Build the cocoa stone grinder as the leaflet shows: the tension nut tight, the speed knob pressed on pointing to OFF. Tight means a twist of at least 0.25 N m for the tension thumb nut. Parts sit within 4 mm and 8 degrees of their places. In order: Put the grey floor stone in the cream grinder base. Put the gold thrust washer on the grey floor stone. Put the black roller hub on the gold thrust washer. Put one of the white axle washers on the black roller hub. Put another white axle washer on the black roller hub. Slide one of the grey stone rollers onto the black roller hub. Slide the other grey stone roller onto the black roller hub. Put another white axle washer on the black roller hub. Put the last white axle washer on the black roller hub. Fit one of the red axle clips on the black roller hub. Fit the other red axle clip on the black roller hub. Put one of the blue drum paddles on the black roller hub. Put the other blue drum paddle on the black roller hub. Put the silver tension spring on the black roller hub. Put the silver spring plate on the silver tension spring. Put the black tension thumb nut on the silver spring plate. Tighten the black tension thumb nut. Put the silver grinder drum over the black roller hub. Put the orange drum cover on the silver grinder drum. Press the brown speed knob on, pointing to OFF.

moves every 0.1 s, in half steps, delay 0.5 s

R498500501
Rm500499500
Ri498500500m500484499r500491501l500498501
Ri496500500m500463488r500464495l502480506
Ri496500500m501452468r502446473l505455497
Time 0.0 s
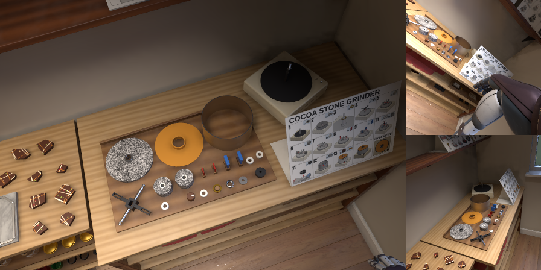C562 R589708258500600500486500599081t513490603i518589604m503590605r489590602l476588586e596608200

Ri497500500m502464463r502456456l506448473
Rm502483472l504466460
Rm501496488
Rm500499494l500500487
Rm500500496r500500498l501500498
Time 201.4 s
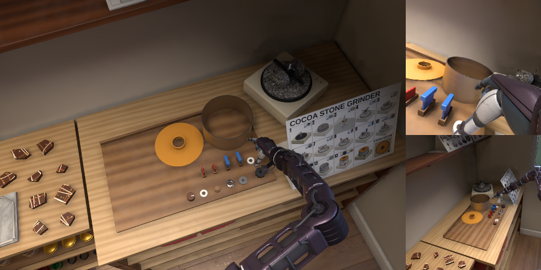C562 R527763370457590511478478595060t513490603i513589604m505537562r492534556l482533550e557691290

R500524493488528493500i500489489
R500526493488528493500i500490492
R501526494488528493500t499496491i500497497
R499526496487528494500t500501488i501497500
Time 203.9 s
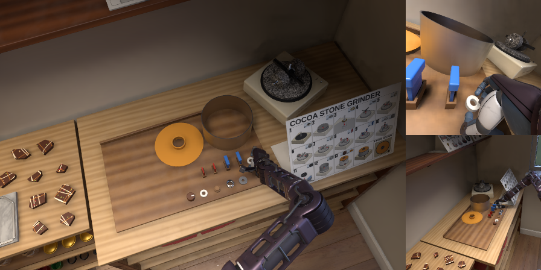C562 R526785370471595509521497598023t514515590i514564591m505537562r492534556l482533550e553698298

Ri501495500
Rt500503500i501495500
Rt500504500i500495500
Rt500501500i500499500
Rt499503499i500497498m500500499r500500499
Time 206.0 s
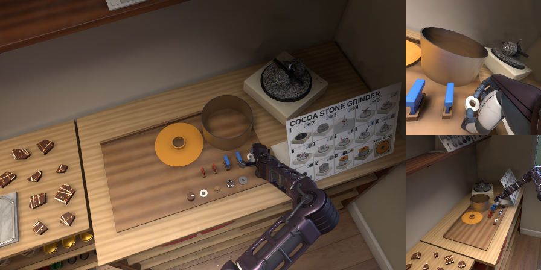C562 R526775370471595509521497598013t514521591i515555592m505537555r492534549l482534545e553690296

R513454508493484468500
R514448510493482464500
R512448511493480464500
R515446512493480464500e434432527
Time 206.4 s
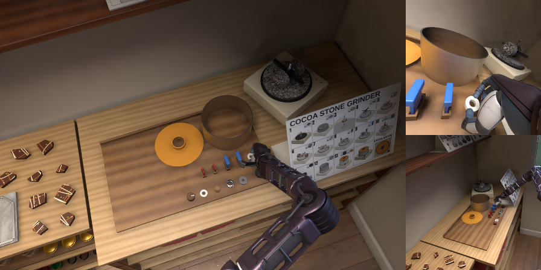C562 R526774370473596509520497598013t514521591i515555592m505537555r492535549l482534544e553690296

R518446512494480466500e421432529
R519446514495480463500e404434532
R518448512495482463500e378442540
R517448511493482464500e352456545
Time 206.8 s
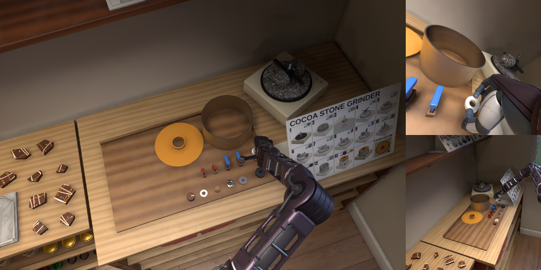C562 R530767372491600504510497599013t514521591i515555592m505537555r492535548l482534544e547679299

R514450510493480464500e360476538
R510454508493482468500e392492526
R511462505496486472500e428498514
R510474501497490481500e459500508
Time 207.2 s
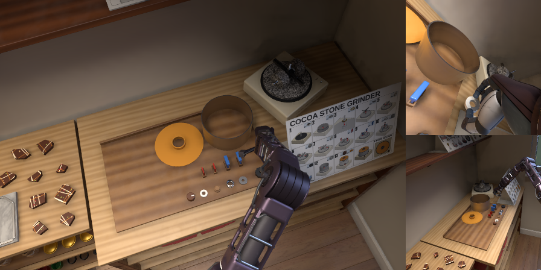C562 R536754375519598500493501600013t514521591i515555592m505537555r492535548l482534544e532665304

R504486499e483502504
hold
R501498497
hold
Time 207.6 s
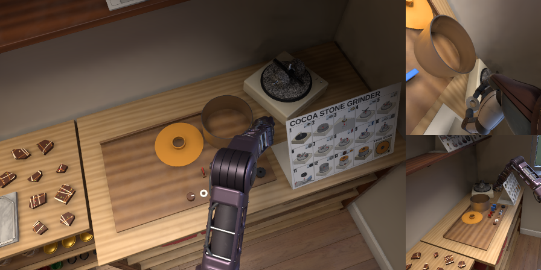C562 R538745377540592500483507598013t514521591i515555592m505537555r492535548l482534544e505658310

hold
B499494503
B497485509
B495474516
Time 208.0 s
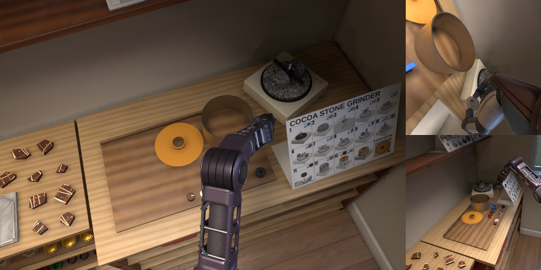C562 R540742378547588501479510597013t514521591i515555592m505537555r492535548l482534544e500657311

B494465522
B493457527
B492451530
B491448532
B491447533
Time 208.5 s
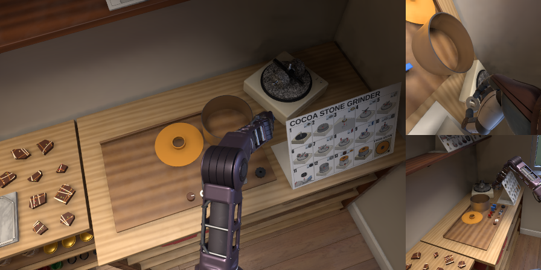C562 R540741380548588502478510597013t514521591i515555592m505537555r492535548l482534544e501658313

B491447533
B492450531
B493456528
B494464523
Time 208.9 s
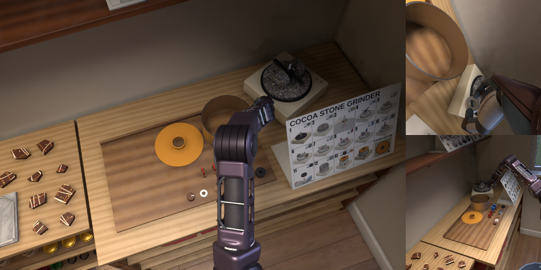C562 R541742396547588505470510595013t514521591i515555592m505537555r492535548l482534544e507658326

B495473517
B497483510
B498493504
hold
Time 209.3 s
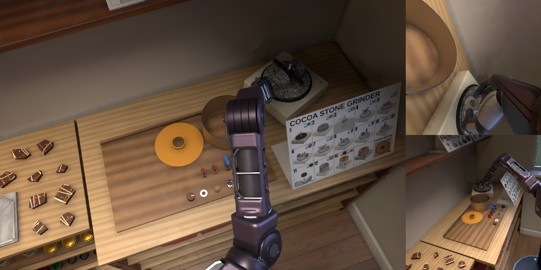C562 R540742419546588510460510591013t514521591i515555592m505537555r492535548l482534544e513657342

hold
hold
hold
hold
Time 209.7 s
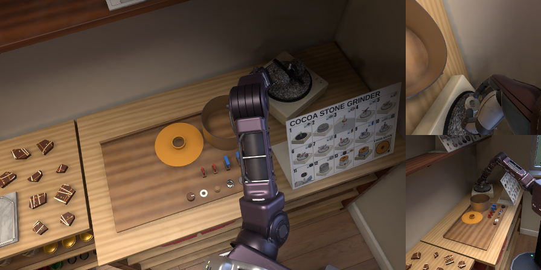C562 R538742427546588512456510589013t514521591i515555592m505537555r492535548l482534544e515657352

hold
hold
R500498489500494489500
R505500483501490478500
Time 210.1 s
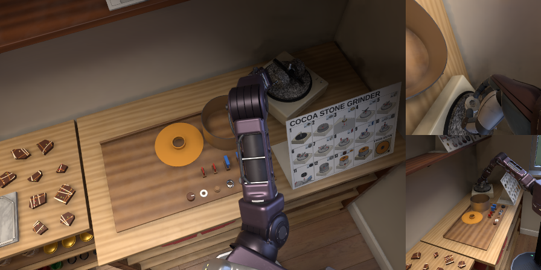C562 R538741427546588513456510589013t514521591i515555592m505537555r492535548l482534544e515657352

R508502474503486471500t498502498
R506502470503482467500
R508500474503480465500
R508500480502480463500t499503498
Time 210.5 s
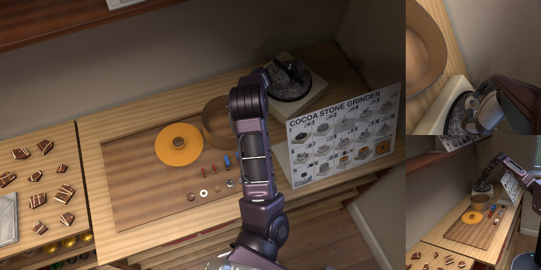C562 R538742427546588513456510589013t514521591i515555592m505537555r492535548l482534544e515657352

R508500493504480463500
R513502508504480463500t500502499
R519504529502482463500i501494498
R520506546502482463500
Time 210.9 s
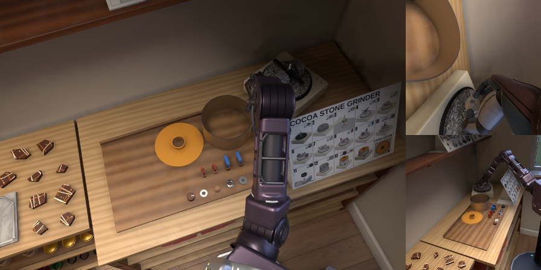C562 R540742423561576520449519584013t513521591i515555592m505537555r492535548l482534544e530654350

R520506557502480463500t500503498e466544531
R523504560502480463500t500504498i501493497m500500499e473548531
R521500552504484469500t500505498i501492497r499501499l500501499e481544526
R517500541505486477500t500505497i501491496m500501498e490536520
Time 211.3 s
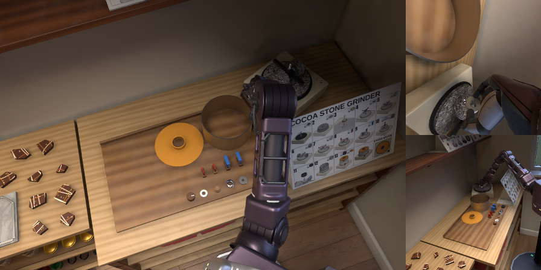C562 R543741423574560531444529578013t513521591i514555592m505537555r492535548l482534544e531655350

R508500523502492487500t501506497i502490496e496522512
Ri502491496e502510506
R499498498t500502498i501494497
Ri501494498m500500501
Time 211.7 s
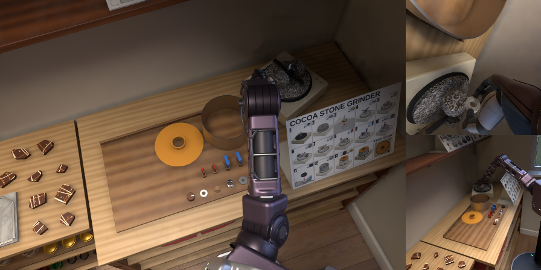C562 R547742434582539542444543571013t513521591i515556592m505537555r492535548l482534544e524663356

hold
R501512496502500499500m500499501r500500501l500499501
R501538491
R500558489502502499500e513542519
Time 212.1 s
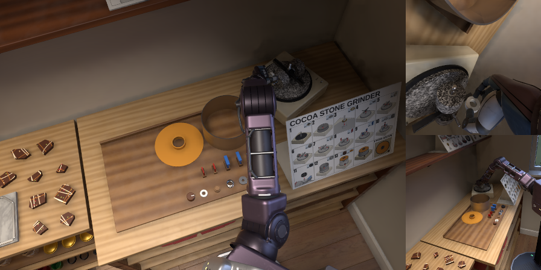C562 R549742440583529547445548568013t514521591i515556592m505538553r491536548l482535543e522667359

R502566493e509550520
R501552496
R499528498
hold
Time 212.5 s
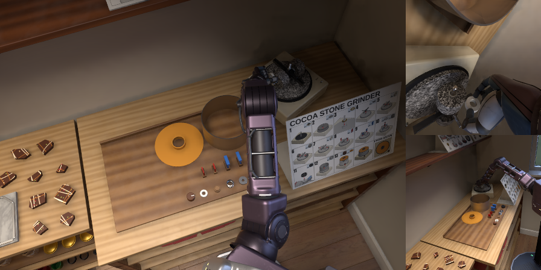C562 R549743440583529547445547569013t514521590i515556592m505538554r491536548l482535544e523668359

hold
hold
R504498499
R507498502500498500500
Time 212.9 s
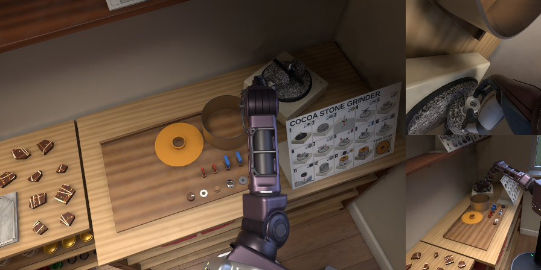C562 R550755439584528546446547569013t514521590i515556592m505537554r491536549l481534544e525676362

R510498503
R510498503
R507498502
hold
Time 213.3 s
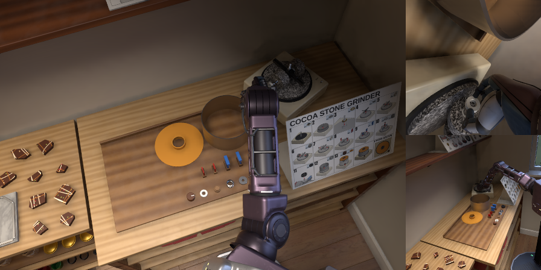C562 R550755439584528547446547569013t514521590i515556592m505537554r491536549l481534544e525677363

hold
hold
R505498502
R512496509
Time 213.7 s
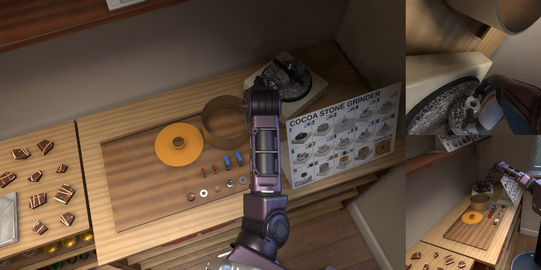C562 R551755440583528547445547569013t514521590i515556592m505537554r491536549l481534544e527677363

R519498512
R519498512
R511498507
hold
hold
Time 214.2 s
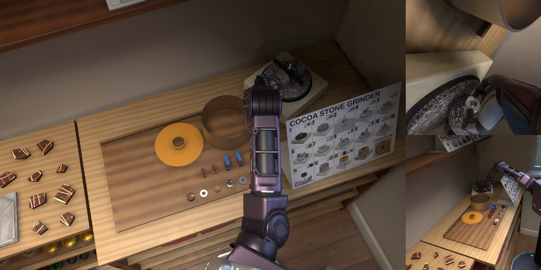C562 R552755441583528547445547569013t514521590i515556592m505537554r491536549l481534544e527678363

hold
Rt500501500i500495498
Ri500498499
Rt500499500i500501500
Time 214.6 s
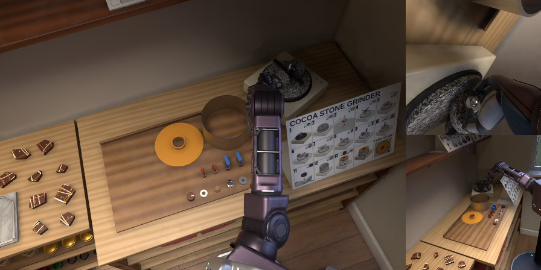C562 R555755443583528547445547569013t514521590i515555592m505537554r491536549l481534544e529679363

Rt499497500i500503500
Rt499494500i500505500
Rt499491501i499509499m500499504r500498502l501499502
Rt499492500i499507499m500500505r500498503l501499503
Rt500494499i499503499m500499506r500499502
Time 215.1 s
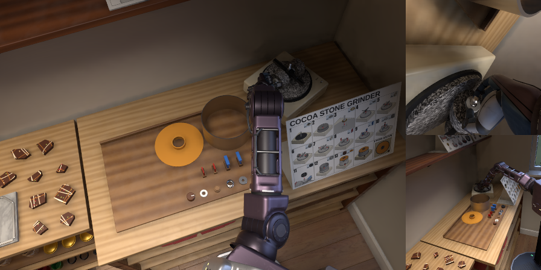C562 R555755443583528547445547569013t514521591i515556592m505537554r491536549l481534544e529679363

R499498496m500500505r500500502l500500503
R487498488t501498499r500500502
R473496478t501501500
R470484475t500504500r500500502l500500501
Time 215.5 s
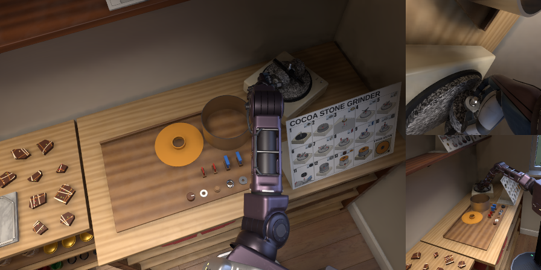C562 R555755443583528547445547569019t513517591i515560592m505537554r491536549l482534544e529679363

R476474479l500500501
R487478488r500500502
R495490493
hold
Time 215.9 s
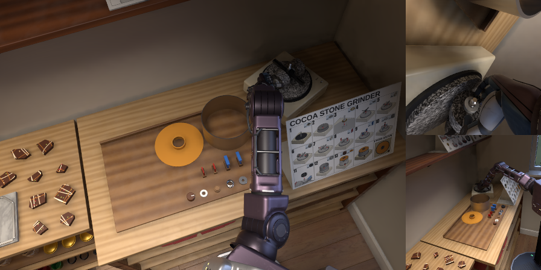C562 R555755443583528547445547569027t513510591i513564591m505536561r491534552l482533548e529679363

hold
hold
Rt500499503i499503504
Rt502493510i499510511
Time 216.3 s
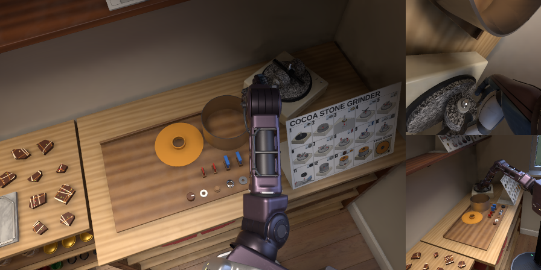C562 R550752439583528547445547569024t513514591i513564591m505536562r491534554l482533549e526674362

Rt501484513i499519512
Rt500478509i500520507
Rt500483504i501513502
Rt499491500i501506500
Rt499496499
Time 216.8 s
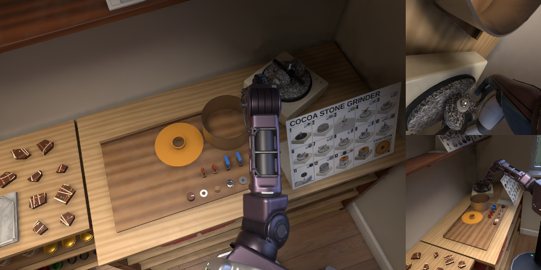C562 R550752439583528547445547569025t513514592i513566594m505536562r491534555l482533550e526673361

hold
R496498495498498501500t499508501i500495502
R477494483495492504500t499517501i499488501
R455488469493486509500i500489501e504468486
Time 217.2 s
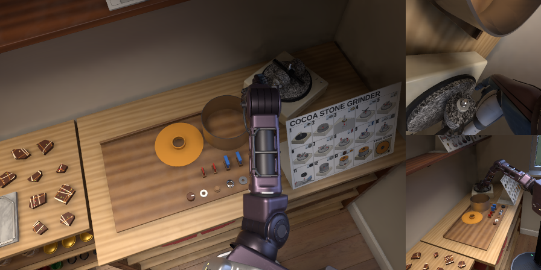C562 R550752439583528547445547569058t514492604i513588604m505536562r491534555l482533550e526673361

R438484456490480514500t500512500i500488500e511454477
R431482448487476517500t500512500i500488500e519452474
R428484447485474518500t500509500i500487500
R427484449485474518500t500503500i500493500
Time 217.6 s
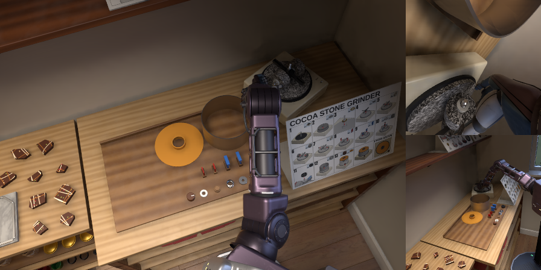C562 R549752438583529548444548568055t513494604i513587605m505536562r491534555l482533550e526673361

R427484449485474518500t500505500
R427482449487474517500t500501500i500497500
R425484450485474518500t500502500i500495500
R428484451485474518500t501508499i501488499m500500498r500500498l501500499
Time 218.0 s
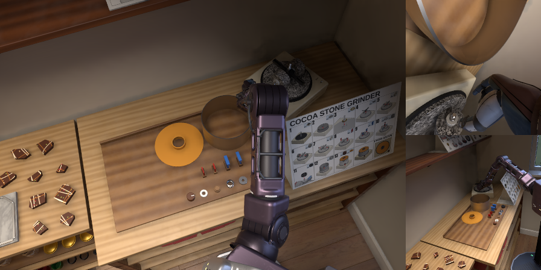C562 R536749430571541557430546555029t513511604i513570605m505536562r491534555l482533550e528664357

R439486458489478517500t500503500i500497500m500501500r501500500l501500500
R452488466492484513500t500499500i500502500m500500501r500500501
R471492478494490506500
Rm500500501
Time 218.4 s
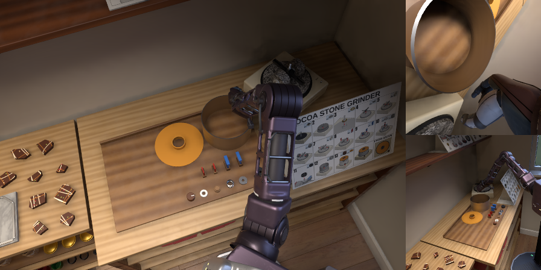C562 R521746419555554564416541536022t513516604i513564605m505536562r491534555l482533550e534657352

hold
hold
hold
R499500498
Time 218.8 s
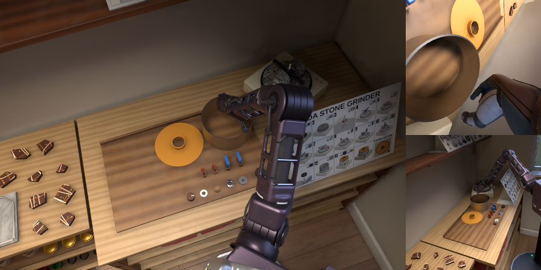C562 R509744412539564566409535521018t513518604i513560605m505537562r492534555l482533549e538654348

hold
R499502498
hold
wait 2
B497502500
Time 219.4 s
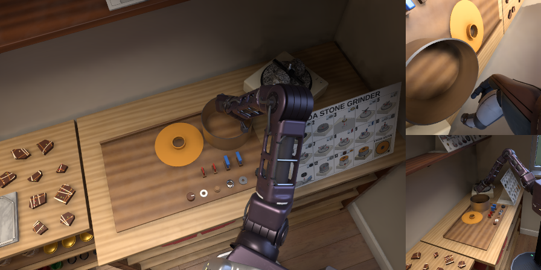C562 R508744411539565566408535520021t513516604i513562605m505537563r491534556l482533550e538653348

B490509501
B480519502
B470528503
B462535503
B459539504
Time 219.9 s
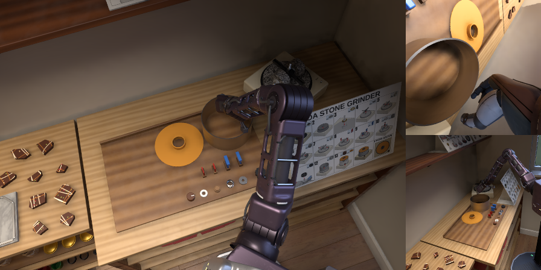C562 R508744411539565566408535520021t513516604i513562605m505537563r491534556l482533550e538653348

B458539504
B459538504
B464533503
B471527502
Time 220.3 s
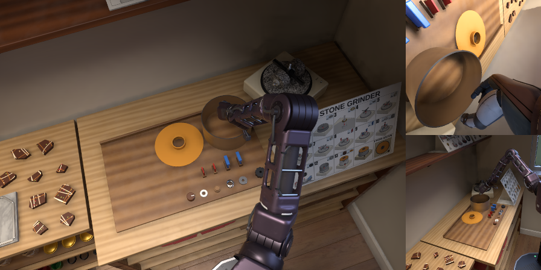C562 R511745401539565566408535519021t513516604i513562605m505537563r491534556l482533550e541653337

B480518502
B491509501
R495502504
hold
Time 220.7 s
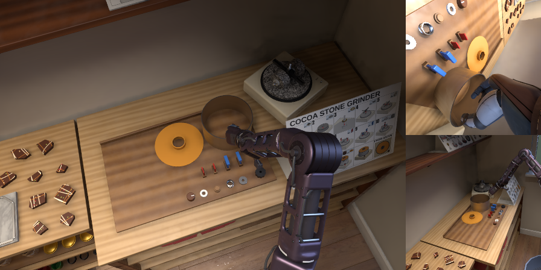C562 R517744380538565566408535518021t513516604i513562605m505537563r491534556l482533550e548653314

hold
hold
hold
hold
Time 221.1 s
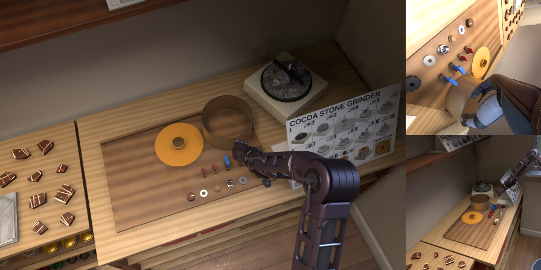C562 R521744365537565567408535518021t513516604i513562605m505537563r491534556l482533550e552653303

hold
hold
hold
R480508483497492505500
